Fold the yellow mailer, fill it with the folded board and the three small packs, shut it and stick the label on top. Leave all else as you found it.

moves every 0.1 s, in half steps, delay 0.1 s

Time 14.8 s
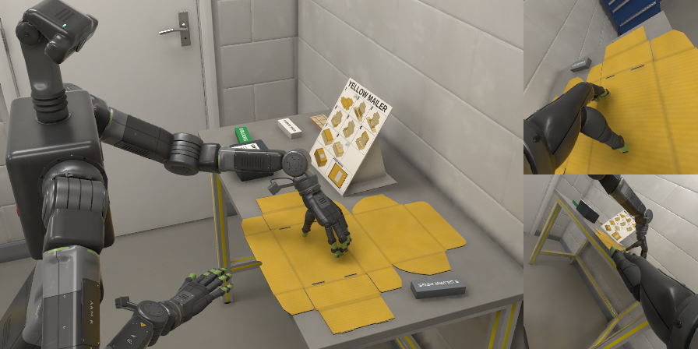C531 R458751516525588539548453574028t556604574i526641600m504653602r482645598l461620589e421693407 L533744569500600500432500573096t515512623i521394624m504394625r487393622l472396602e443695605

Rl500501499 L500506502
L498508502
Rl499501499 L498510502
Ri500502497 L502508502
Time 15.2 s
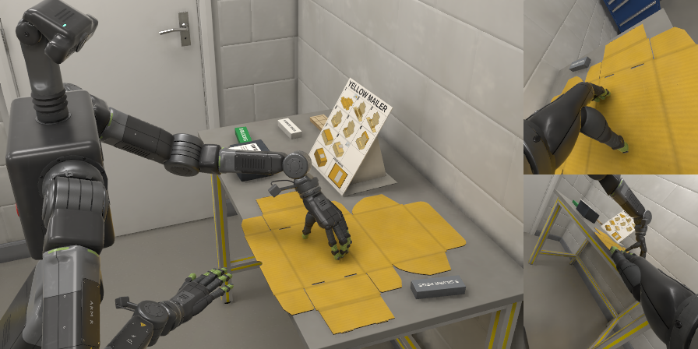C531 R458751516525588539548453574028t556604574i527641600m504653602r482645598l461621588e421693407 L534746569500600500432500573096t515512623i521394624m504394625r487393622l472396602e443695604

Rl499501499 L502506502
Rl500502497 L500498502
Rl500501499
L500498502500500500500
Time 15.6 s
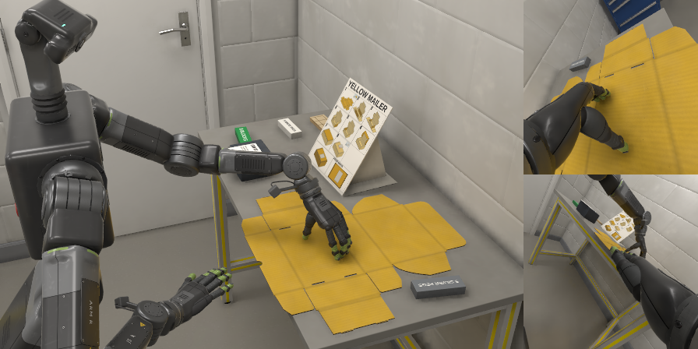C531 R457751516526588540548453574028t556604574i526641601m504653602r482645598l460622587e421693407 L534746569500600499432501573096t515512623i521394624m504394625r487393622l472396602e443695604

Rl500500499
Rl500500499
Rl500501498
hold
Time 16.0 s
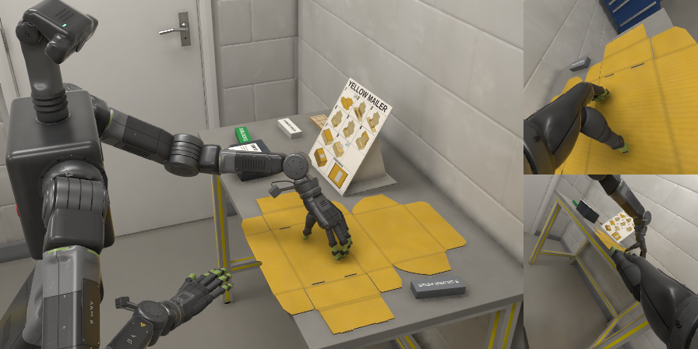C531 R458751516525588539548453574028t556604574i526641601m504653602r482645598l460621586e421693407 L534746569500600499432501573096t515512623i521394624m504394625r487393622l472396602e443695604

L498502502
L498506502
L498508502
L498510502
hold
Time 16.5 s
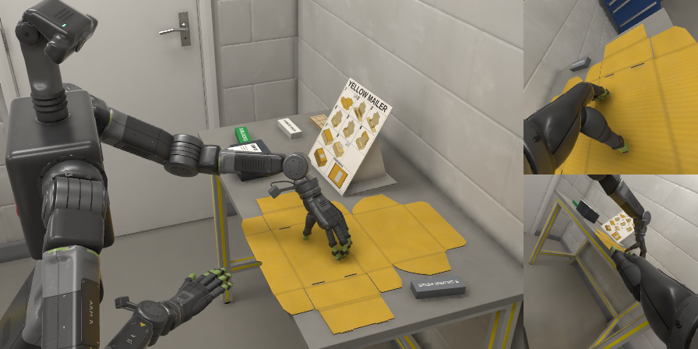C531 R457751516526588539548453574028t556604574i526641601m504653602r482645598l460623585e421693407 L534746569501600499432501573096t515512623i521394624m504394625r487393622l472396602e443695604

L498510502
L496510500
L494510501
L488510499
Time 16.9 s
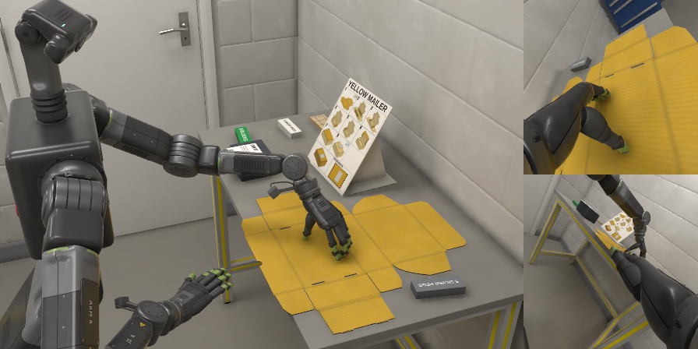C531 R457751516526588539548453574028t556604574i526641601m504653602r482645598l460623585e421693407 L534746569502600499432502573096t515512623i521394624m504394625r487393622l472396602e443695604

L482510498
L473510494m501500501
L467510491t501500500
L463512491m502503502
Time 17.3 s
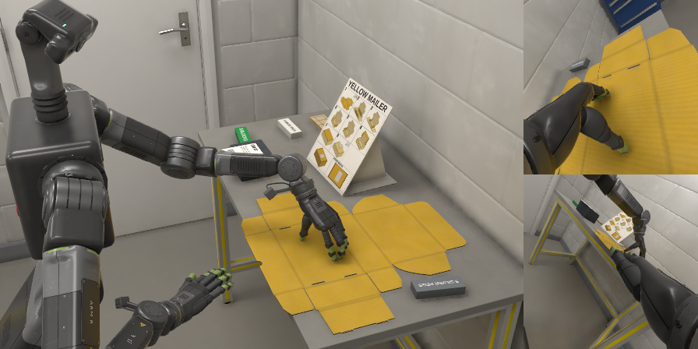C531 R458751516525588539548453574028t556604574i526641601m504653602r482645598l460623585e421693407 L531746568502600499432502573096t514512623i521394624m502390625r487393622l472396602e441697606

L461512492t502500500m503505502
L461512490
L461512492m503507501
L461512492m502508501
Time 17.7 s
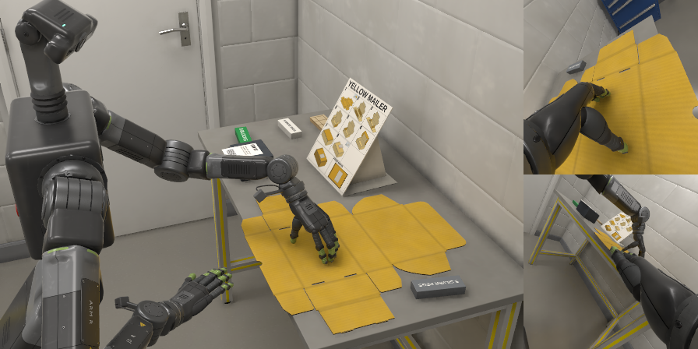C531 R457751516526588540548453574028t556604574i526641601m504653602r482645598l460623585e421693407 L525746566502600499432503573096t514512623i521394624m504389625r487393622l472396602e436702609

L461512492t503500500m502508501
L461512492m502508501
L463512491
L467512493t502499500m501507502
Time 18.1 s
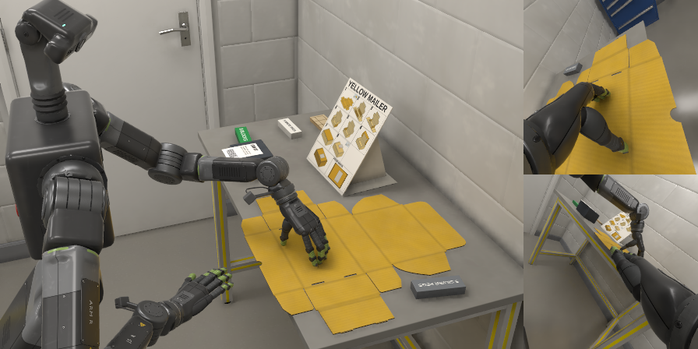C531 R457751516526588540548453574028t556604574i526641601m504653602r482645598l460623585e421693407 L518746564502600499432503573096t515513623i521394624m504393625r487393622l472396602e431705611

L471512495m501506502
L478512498
L482514500
Lt501499500
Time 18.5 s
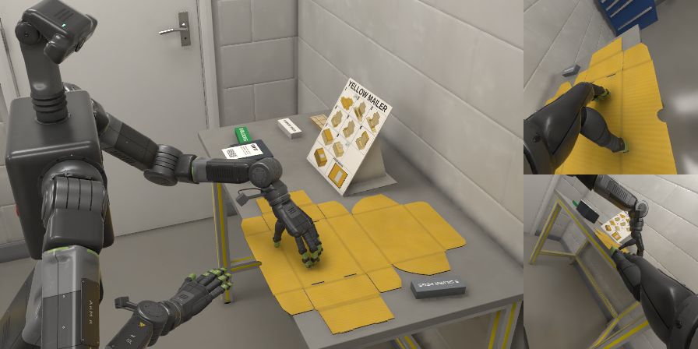C531 R457751516526588539548453574028t556604574i526641601m504653602r482645598l460623585e421693407 L514746563503600498432503573096t516512623i521394624m504394625r487393622l472396602e428707612

hold
L494512501t501498501
hold
Lt501497501
hold
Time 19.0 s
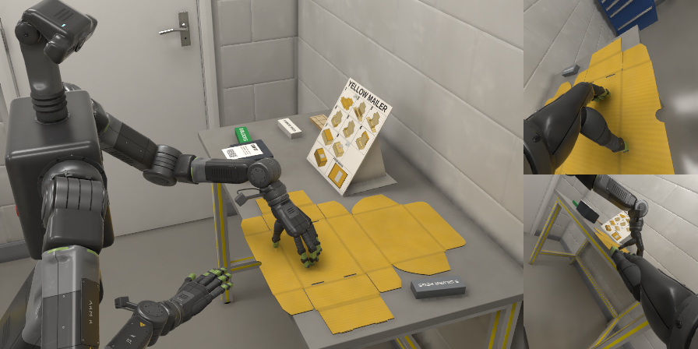C531 R457751516526588539548453574028t556604574i526641600m504653602r482645598l460623585e421693407 L514746563502600498431503573096t516511623i521394624m504394625r487393622l472396602e427707613

Lm502506502
Lt500498500
hold
Lt500498500
hold
Lm503506501
hold
R500502502 L494510503
R500506504 L496508502
R505514508 L498502504505504506500
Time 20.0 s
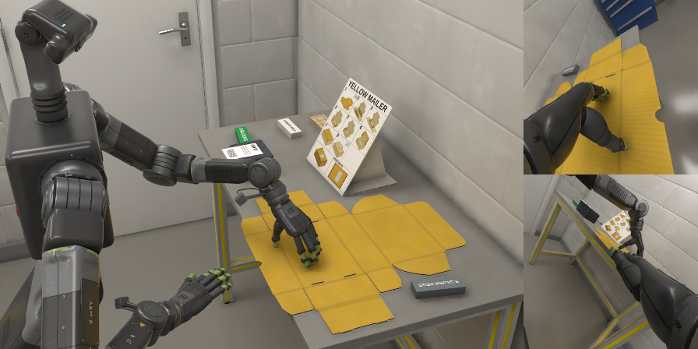C531 R457752516526588540548453574028t556604574i526641600m504653602r482645598l460623585e421694407 L514746563502600498431503573096t516509623i521394624m504394625r487393622l472396602e427707613

R507522511 L503494506505504508500
R511530515 L509490507t499503500m501505501
R516536519 L517490510t499504500
R522538520 L527492511m498498499
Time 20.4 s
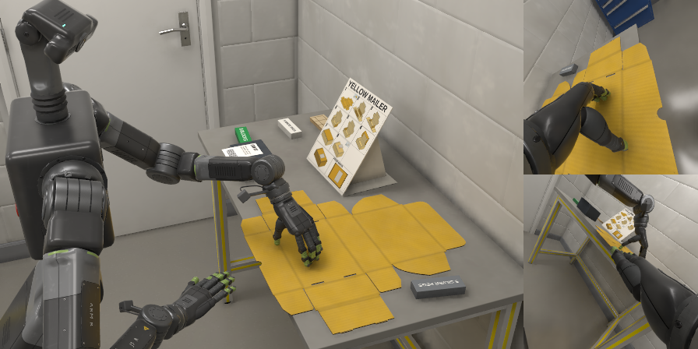C531 R459756518526588540548453574028t556604574i526641600m504653602r482645598l460623585e420697410 L515745564499600500433499574096t515510623i521394624m506399626r487393622l472396602e429706612

R526538522 L533496511500500502500m498495499
R528534523 L537498511
R530530523 L539498512
R535526525 L540498514
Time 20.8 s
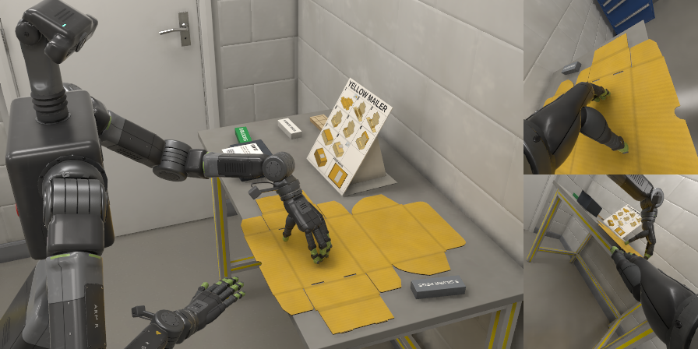C531 R464764523526588539548453574028t556604574i526641600m504653602r482645598l460623585e421704415 L521744566498600501433498574096t515512623i521394624m504394626r487393622l472396602e434702610

R539522528 L540500516
R541516528 L536500515
R542512524 L531500513
R540506520 L525502508
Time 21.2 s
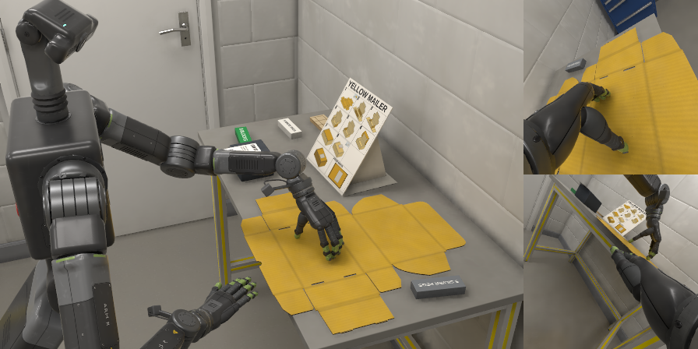C531 R472769528526588539548453574028t556604574i526641600m504653602r482645598l460623585e427708421 L529745568498600501433498574096t515512623i521394624m504394626r487393622l472396602e440698607

R534500515 L517508506
R527496511 L511512505
R517496506 L505510506
R511498505 L503510506502500500500m499498500
